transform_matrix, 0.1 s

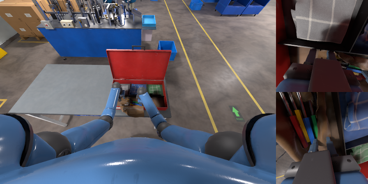R 506 -30 837, 10 0 -100, 98 -17 10, 31. L 562 167 818, 7 -6 -100, -3 -100 5, 37. Base. Head 0 58. Camera 98 0 1671, 53 0 -85, 0 -100 0
right matrix: 0.173 0.980 0.099 0.506 0.985 -0.174 0.001 -0.030 0.018 0.097 -0.995 0.837; gripper: 0.031
left matrix: 0.997 -0.030 0.067 0.562 -0.026 -0.998 -0.056 0.167 0.069 0.054 -0.996 0.818; gripper: 0.037
base: 0.000 0.000 0.000
head: -0.001 1.013

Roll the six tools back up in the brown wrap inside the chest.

right matrix: 0.173 0.980 0.099 0.506 0.985 -0.174 0.001 -0.030 0.018 0.097 -0.995 0.836
left matrix: 0.997 -0.030 0.076 0.563 -0.026 -0.998 -0.056 0.166 0.077 0.054 -0.996 0.817; gripper: 0.030
base: 0.000 0.000 0.001
